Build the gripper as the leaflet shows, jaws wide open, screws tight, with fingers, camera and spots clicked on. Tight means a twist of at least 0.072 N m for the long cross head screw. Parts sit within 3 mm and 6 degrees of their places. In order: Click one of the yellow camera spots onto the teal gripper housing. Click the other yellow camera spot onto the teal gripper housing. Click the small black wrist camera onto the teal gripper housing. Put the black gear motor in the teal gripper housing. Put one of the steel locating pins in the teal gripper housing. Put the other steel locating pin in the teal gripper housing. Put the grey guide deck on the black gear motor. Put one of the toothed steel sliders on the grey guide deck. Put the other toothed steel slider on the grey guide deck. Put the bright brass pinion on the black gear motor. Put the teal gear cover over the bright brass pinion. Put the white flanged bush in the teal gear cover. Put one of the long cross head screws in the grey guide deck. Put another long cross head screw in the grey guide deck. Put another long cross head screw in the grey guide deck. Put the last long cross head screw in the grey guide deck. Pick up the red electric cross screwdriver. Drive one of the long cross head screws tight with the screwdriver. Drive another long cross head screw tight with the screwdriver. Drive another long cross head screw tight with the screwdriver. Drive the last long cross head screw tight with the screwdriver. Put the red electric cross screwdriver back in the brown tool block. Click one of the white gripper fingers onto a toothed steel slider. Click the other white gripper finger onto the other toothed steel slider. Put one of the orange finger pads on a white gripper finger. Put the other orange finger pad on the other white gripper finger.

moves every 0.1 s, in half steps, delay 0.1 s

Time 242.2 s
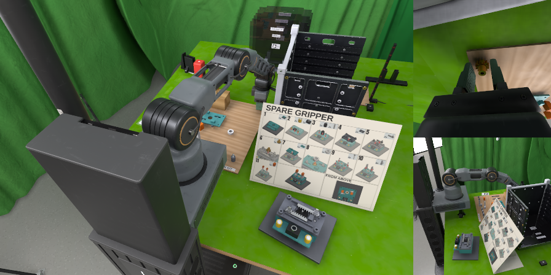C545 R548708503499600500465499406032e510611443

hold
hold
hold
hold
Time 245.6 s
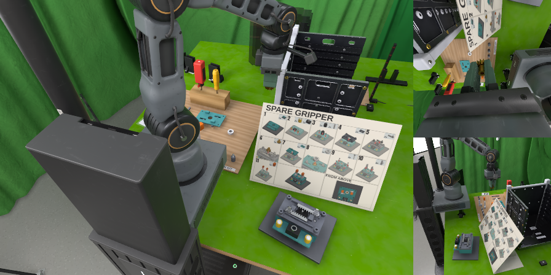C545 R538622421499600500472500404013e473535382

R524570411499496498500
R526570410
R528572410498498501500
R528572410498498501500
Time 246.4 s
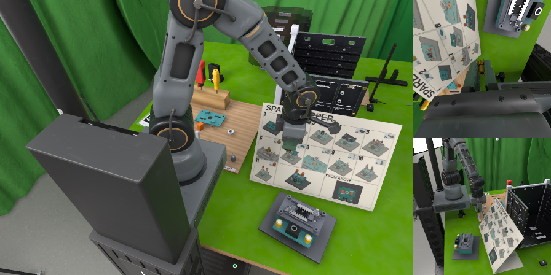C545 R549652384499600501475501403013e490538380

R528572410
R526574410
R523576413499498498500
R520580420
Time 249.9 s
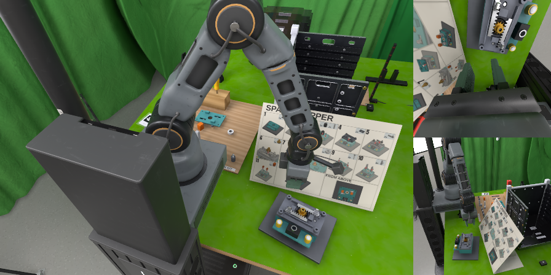C545 R550670369500600500476500403035e506545374

R456440584502504501537
R456440584
R456442584502504501500
R456442584500504500500
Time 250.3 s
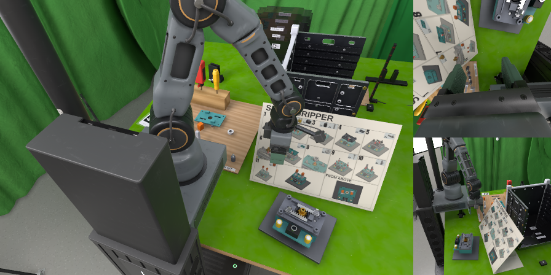C545 R539655388500600500473500404076e488538381

R457446586500504500500
R454454591501504502500
R452468593502504501500
R451482598502504501500
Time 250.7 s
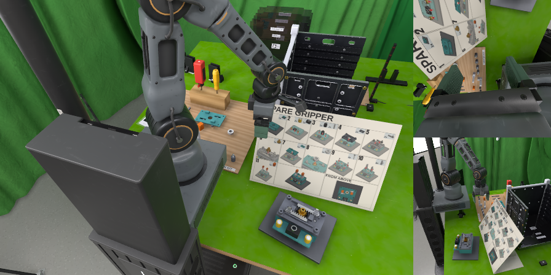C545 R530644406500600499470499405086e474535381

R449498598502504501500
R450512600502504501500
R451528598502504501500
R452542593501504502500
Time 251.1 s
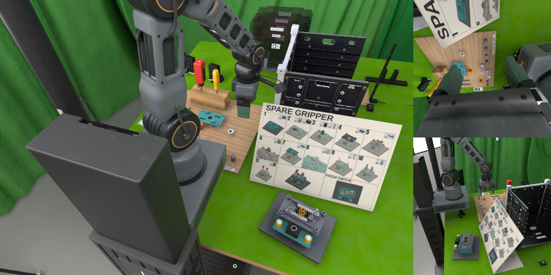C545 R519643426500600499467500406086e474535384

R455554588500504500500
R458562584502504499500
R459568581502504501500
R459570581502504501500
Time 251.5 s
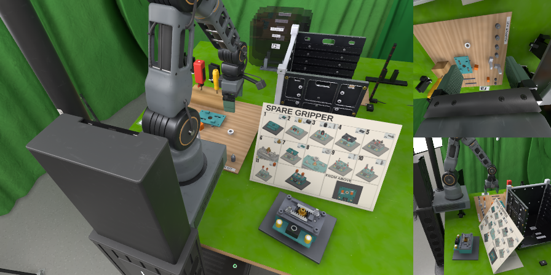C545 R510653444501600499464499407086e480539398

R459572581
R459572579502504499500
R461572579
R461572579501504502500
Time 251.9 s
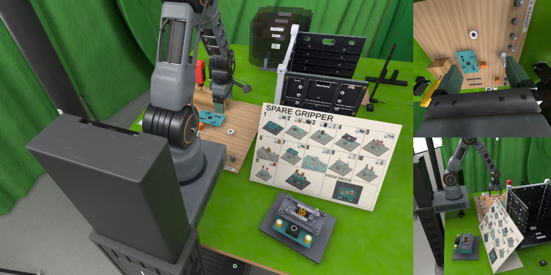C545 R501668461500600499462499408086e483547417

R461572579501504502500
R460574577502504499500
R463576572
R466580567502502499500
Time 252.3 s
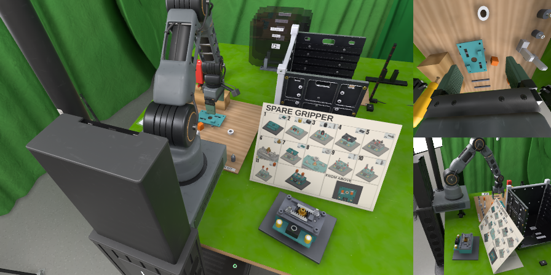C545 R493682477500600499459499409086e482560434

R473576553
R482566534501502502500
R492546517
R498524507
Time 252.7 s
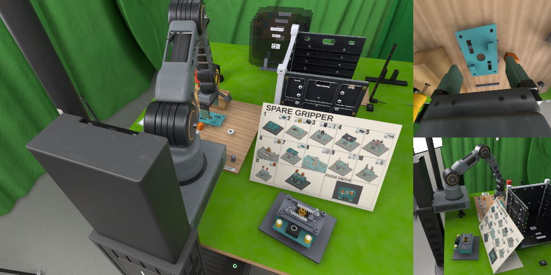C545 R487697488500600499458499409086e480575445

R499506502502500499500
R500500500
hold
R502508499
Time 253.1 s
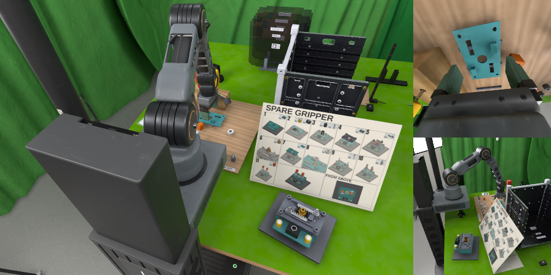C545 R487700489500600499458499409086e480577446

R500520500
R500534500
R500548500
R500542500
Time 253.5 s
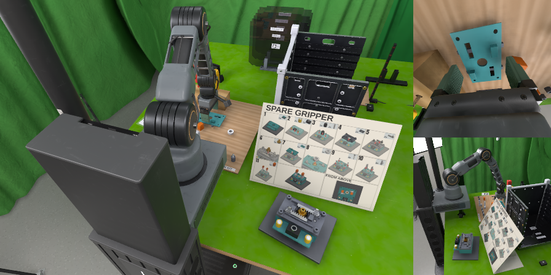C545 R487703489500600499458499409086e480580448

R499522498
hold
hold
R500500500500500500460
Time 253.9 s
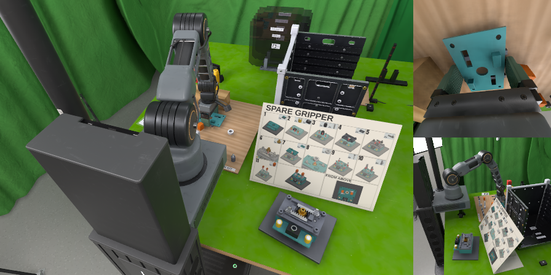C545 R487710489500600499458500409086e480585450

R500500500500500500460
R500500500500500500460
hold
hold
R500500500500500500460
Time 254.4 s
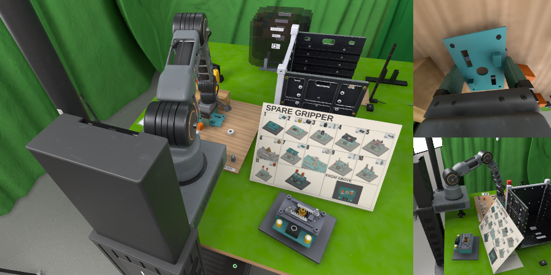C545 R487710488500600500458500409080e480585450

R500500500500500500490
R500500500500500500490
R500500500500500500490
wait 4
R500494500
R502484499
R506458492
R514430484500502500500
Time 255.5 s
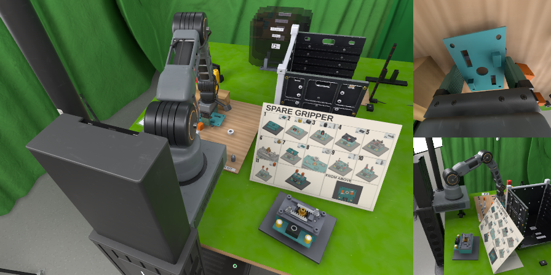C545 R487709488500600499458500409080e480584449

R523412471
R531406461
R533404454500502500500
R535404452
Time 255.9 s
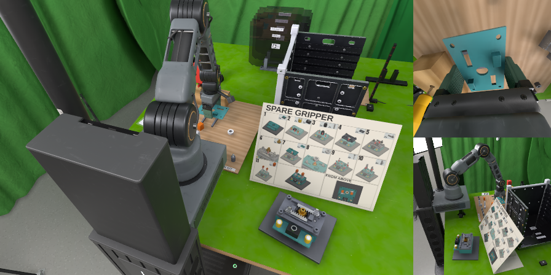C545 R492692483500600500457500410080e482569441

R536406449498502501500
R538406449498502501500
R538408447
R535408445500502500500
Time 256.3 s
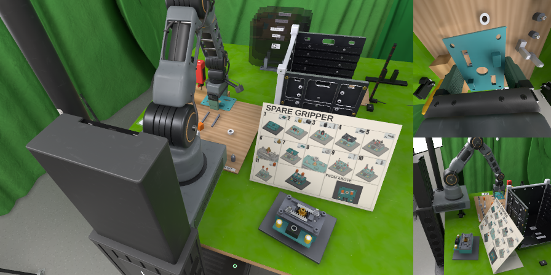C545 R498674474500600500456500410080e483553425

R535408443498504499500
R536410441498504499500
R539416438
R542420431500502500500
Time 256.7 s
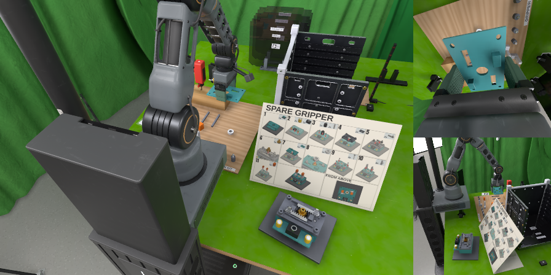C545 R506653461500600500454500411080e481542407

R542428425498504501500
R544438418498504501500
R547454413498504501500
R550468406
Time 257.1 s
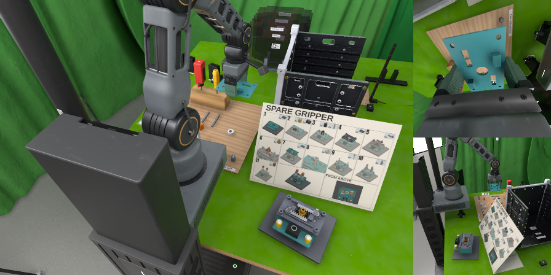C545 R515638445500600500452500412080e476537390

R551490402499504498500
R548512400499504498500
R545532403498504501500
R544544408498504501500
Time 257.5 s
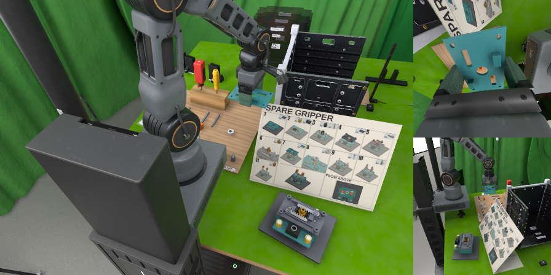C545 R525635425500600501450501413080e472535382

R544552408498504499500
R542554408
R540554409498502499500
R540554409500504500500
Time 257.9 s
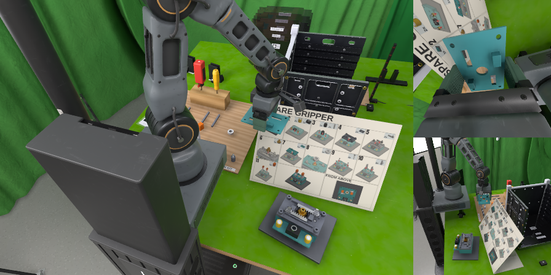C545 R534645406500600500448500415080e479536383

R540554409500504500500
R541554406498504499500
R539554407498504499500
R540554409
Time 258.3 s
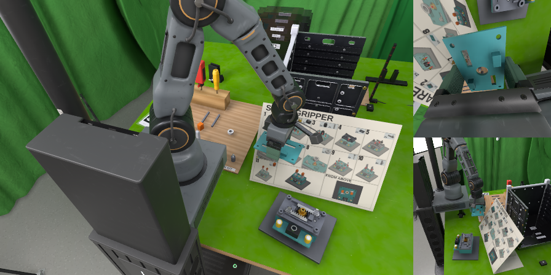C545 R542657387500600501446500416080e492539381

R540556409
R540556409498504501500
R539560411
R536566418499504498500
